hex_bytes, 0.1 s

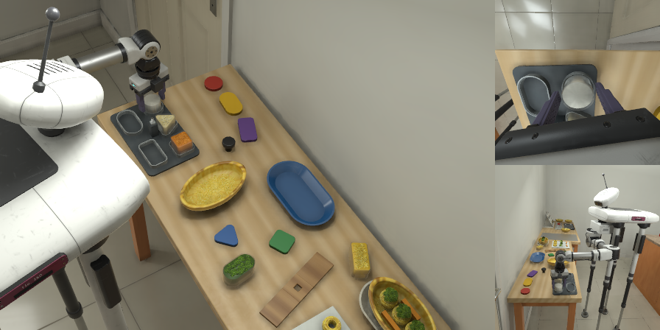R -226 1375 1295, 0 100 0, 71 0 71, 66. Base. Camera 1418, 4 79 61, 100 -5 0

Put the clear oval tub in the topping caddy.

8017FE7C180080080066A800800800
